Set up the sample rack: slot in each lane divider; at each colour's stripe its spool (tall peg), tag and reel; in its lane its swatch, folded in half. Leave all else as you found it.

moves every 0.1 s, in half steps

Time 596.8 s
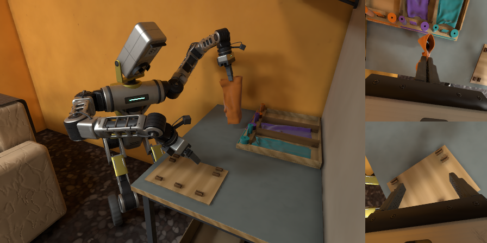C526 R505623424548579539563500423099e410591422 L561580525527595486452501412003e521555595

hold
hold
hold
hold
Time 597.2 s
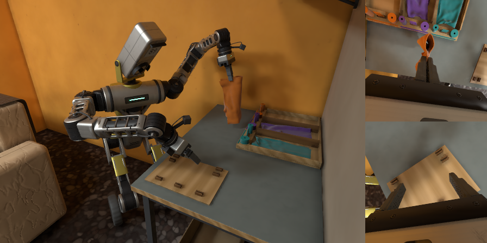C526 R505623424548579539563500423099e410591422 L561580525527595486452501412003e521555595

hold
hold
hold
hold
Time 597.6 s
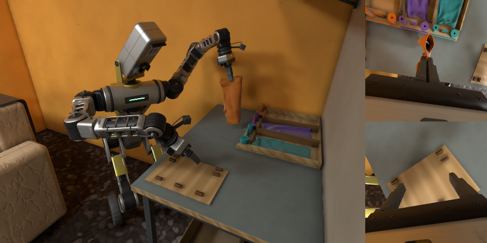C526 R505623424548579539563500423099e410591422 L561580525527595486452501412003e521555595

hold
hold
hold
hold
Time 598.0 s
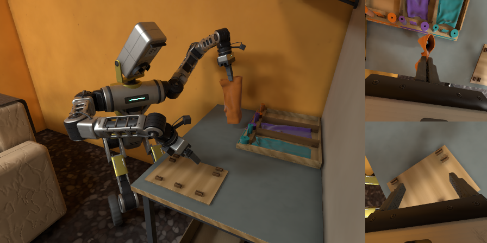C526 R505623424548579539563500423099e410591422 L561580525527595486452501412003e521555595

hold
hold
hold
hold
hold
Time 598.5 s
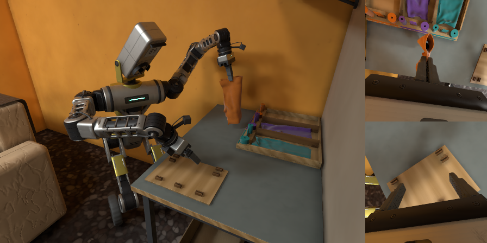C526 R505623424548579539563500423099e410591422 L561580525527595486452501412003e521555595

hold
hold
hold
hold
L500502506500510500500
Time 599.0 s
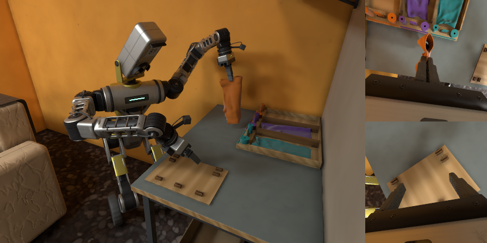C526 R505623424548579539563500423099e410591422 L561580525527595486451501413003e521555595

L497506514502520502500
L497508518502524502500
L497506516502524502500e504518512
L497504516504524502500
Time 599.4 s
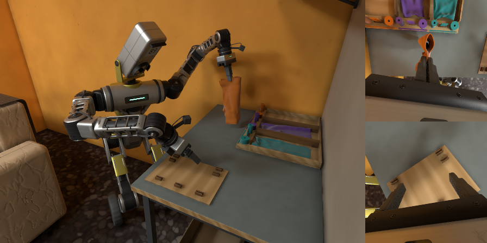C526 R505623424548579539563500423099e410591422 L561581529522596483437501423003e523559598

L495504516504524502500
L497506516504524502500
L497508516504524502500
L497506514502524502500
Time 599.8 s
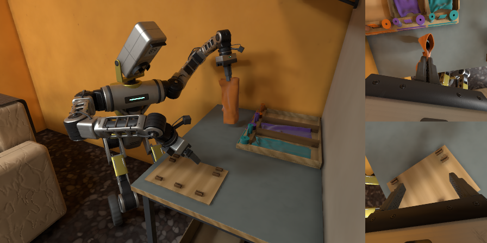C526 R505623424548579539563500423099e410591422 L560583532518597481424502436003e524564600

L495506516502524504500
L497506516504524504500e494506506
L497506516504524502500e484494507
L497504516504524502500e490500508
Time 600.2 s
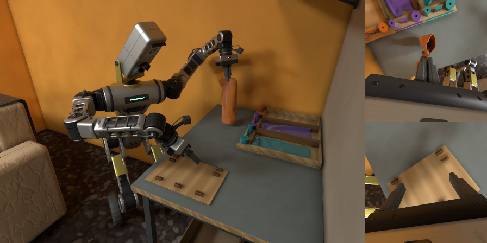C526 R505623424548579539563500423099e410591422 L559584535512597481413501451003e523566601

L497504516502524502500e500512506
L499506516502524502500e504516504
L499506516504522502500e496506506
L500504512502514502500e494498504
